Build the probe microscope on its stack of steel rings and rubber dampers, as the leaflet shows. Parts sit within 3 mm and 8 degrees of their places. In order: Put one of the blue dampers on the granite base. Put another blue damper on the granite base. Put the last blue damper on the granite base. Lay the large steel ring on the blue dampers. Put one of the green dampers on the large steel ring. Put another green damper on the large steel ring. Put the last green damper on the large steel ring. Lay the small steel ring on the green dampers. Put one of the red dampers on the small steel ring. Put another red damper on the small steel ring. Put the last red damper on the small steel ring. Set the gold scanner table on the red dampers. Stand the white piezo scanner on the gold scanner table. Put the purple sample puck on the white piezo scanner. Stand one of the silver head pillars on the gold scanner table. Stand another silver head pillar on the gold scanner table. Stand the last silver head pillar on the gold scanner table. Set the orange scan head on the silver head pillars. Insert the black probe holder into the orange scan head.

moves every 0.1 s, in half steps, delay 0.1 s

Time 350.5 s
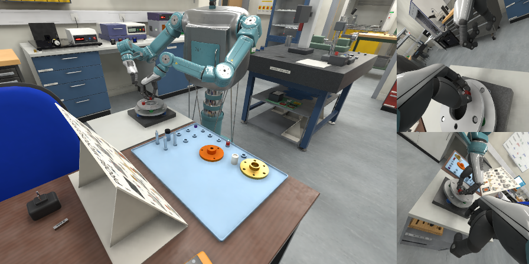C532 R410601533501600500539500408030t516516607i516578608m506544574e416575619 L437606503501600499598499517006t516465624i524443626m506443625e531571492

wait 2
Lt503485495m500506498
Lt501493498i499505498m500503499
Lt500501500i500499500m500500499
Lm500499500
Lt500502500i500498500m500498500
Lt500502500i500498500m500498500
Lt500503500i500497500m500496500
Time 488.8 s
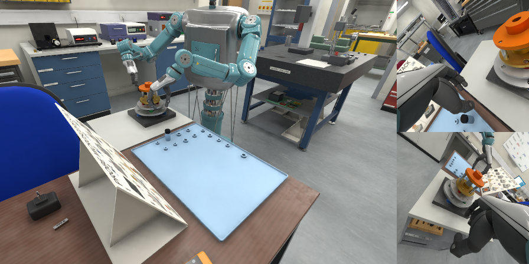C532 R410601533501600500539500408030t516516607i516578608m506544574e416575619 L461595452500600500593500536037t515479625i524427626m506427625e552564477

L528532447500496498500
L527532451
L524534458
L519534467
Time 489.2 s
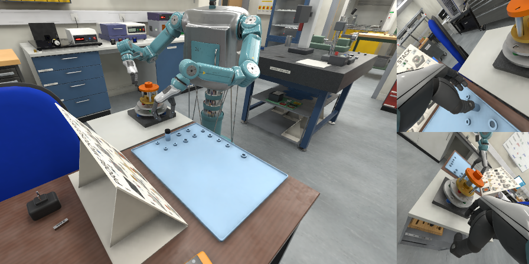C532 R410601533501600500539500408030t516516607i516578608m506544574e416575619 L467603441501600500592499539037t515479625i524427626m506427625e555564476

L514530474
L508518485
hold
hold
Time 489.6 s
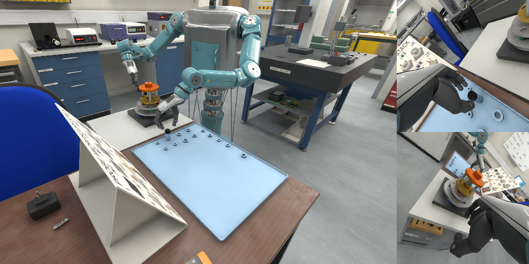C532 R410601533501600500539500408030t516516607i516578608m506544574e416575619 L470609435501600500592499539037t515479625i524427626m506427625e556565476

hold
L498508502
L496514503
L494520503
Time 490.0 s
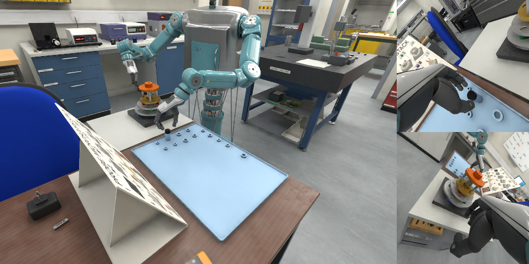C532 R410601533501600500539500408030t516516607i516578608m506544574e416575619 L470610435501600499592499539037t515479625i524427626m506427625e556565476

L496522503
L500524500
L500520498
L500512500
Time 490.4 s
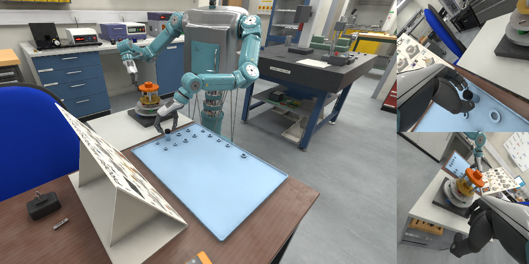C532 R410601533501600500539500408030t516516607i516578608m506544574e416575619 L469614435501600499592499539037t515479625i524427626m506427625e555566478

hold
hold
hold
Lt500494500i500506500m500505500
hold
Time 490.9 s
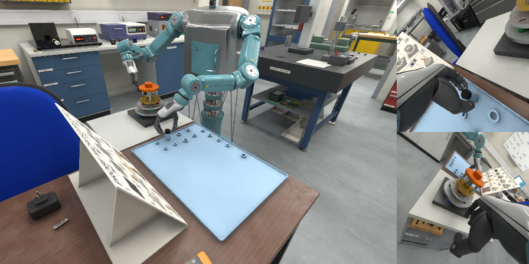C532 R410601533501600500539500408030t516516607i516578608m506544574e416575619 L469615435501600499592499539037t515479625i524427626m506427625e554567478

Li500506500m500505500
Lt500495500i500506500m500505500
Lt500495500i500506500m500505500
Li500506500m500505500
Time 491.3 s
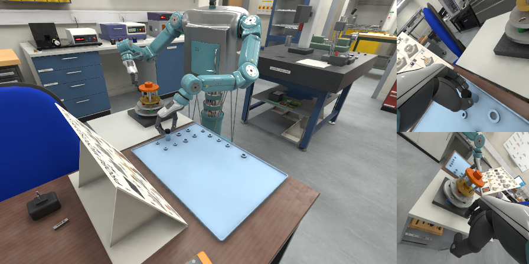C532 R410601533501600500539500408030t516516607i516578608m506544574e416575619 L469615435501600499592499539023t516472625i524435626m506434625e554567478

Lt500495500i500506500m500505500
Lt500497499i500503499m500501499
Lt500490497i499505498m500504498
Lt501483494i498508497m500507497
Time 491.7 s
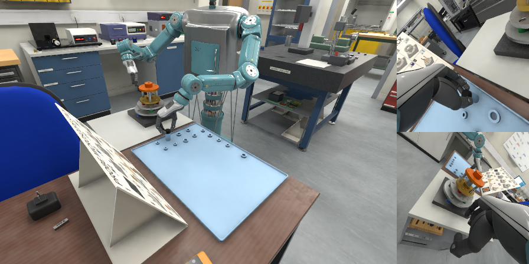C532 R410601533501600500539500408030t516516607i516578608m506544574e416575619 L469615435501600499592499539018t516470625i524438626m506436626e554567478

Lt502481494i498509497m499508497
Li499510497m499509497
hold
hold
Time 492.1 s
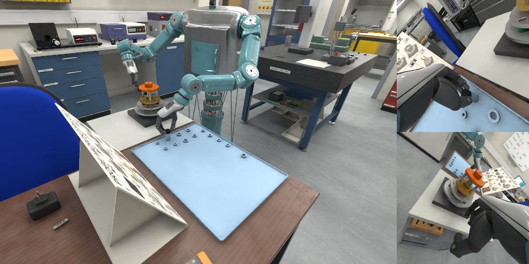C532 R410601533501600500539500408030t516516607i516578608m506544574e416575619 L469615435501600499592499539015t515468624i524439626m506437625e554567478

L500496500t502482494i498509497
L500492500
L500488500
L500486500
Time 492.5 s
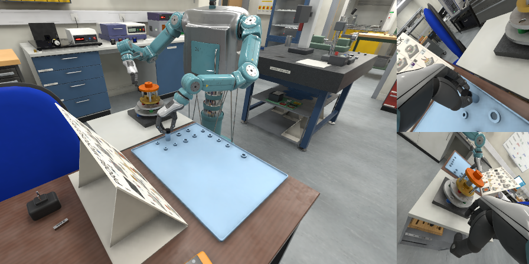C532 R410601533501600500539500408030t516516607i516578608m506544574e416575619 L469614436501600499592500539015t515468624i524439625m506437625e554567478

L502484498
L502480498
L500476500e507488491
L500472500
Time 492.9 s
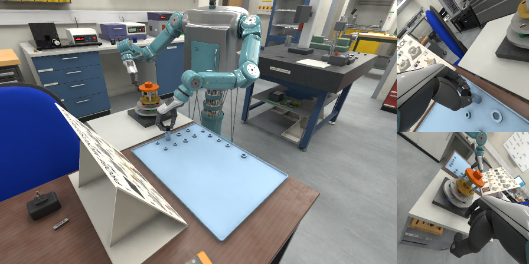C532 R410601533501600500539500408030t516516607i516578608m506544574e416575619 L469611435501600499592500539015t515468624i524439625m506437625e555566477

L500468500
L500464500
L498460502
L497456507
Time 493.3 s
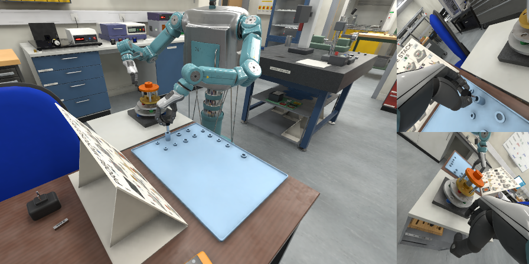C532 R410601533501600500539500408030t516516607i516578608m506544574e416575619 L469604435501600499592499539015t515468624i524439625m506437625e556563475

L494454513500502500500
L490448516
L489444520500506500500
L486442526500508500500
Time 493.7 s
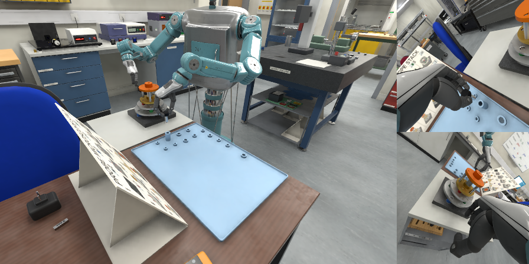C532 R410601533501600500539500408030t516516607i516578608m506544574e416575619 L468593438501600499593500538015t515468624i524439625m506437625e555560473

L483442533500510500500
L482442541500512500500
L479444548500512500500
L475446552502512500500
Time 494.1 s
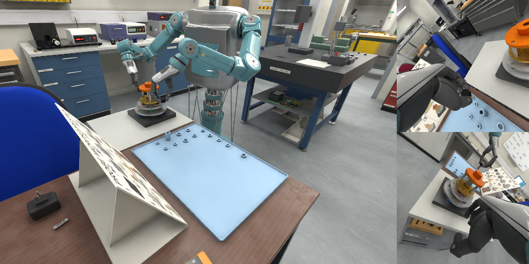C532 R410601533501600500539500408030t516516607i516578608m506544574e416575619 L464581445500600498595500530015t515468624i524439625m506437625e553556472

L470450557502512500500
L469456561500512500500
L467464564500512500500
L465470566500514500500
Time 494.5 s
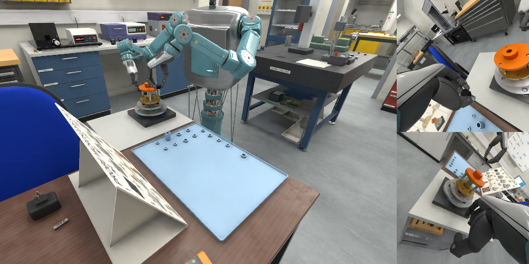C532 R410601533501600500539500408030t516516607i516578608m506544574e416575619 L458571458500600499598500522015t515468624i524439625m506437625e547553472

L464474568502514500500
L466478568502512500500
L466482568500512502500
L466488568500510502500
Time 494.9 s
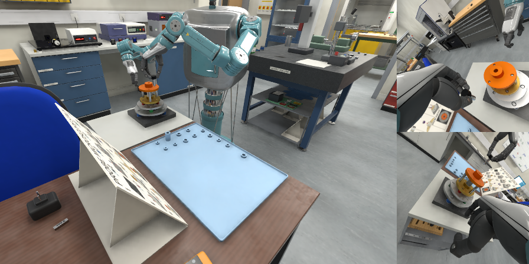C532 R410601533501600500539500408030t516516607i516578608m506544574e416575619 L451566472500600499599500513015t515468624i524439625m506437625e539551474

L467496566500510500500
L471502561500510500500e470494515
L474506554500508500500
L475510550
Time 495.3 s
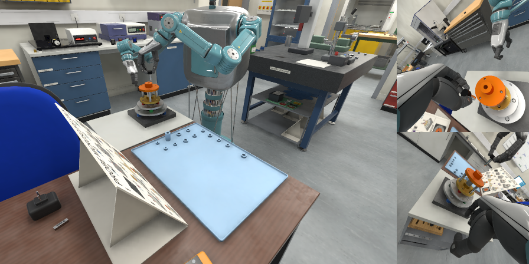C532 R410601533501600500539500408030t516516607i516578608m506544574e416575619 L444566485500600499600500505015t515468624i524439625m506437625e532550477

L478512542
L483512535
L491508520
L497502509i498510497m500509496
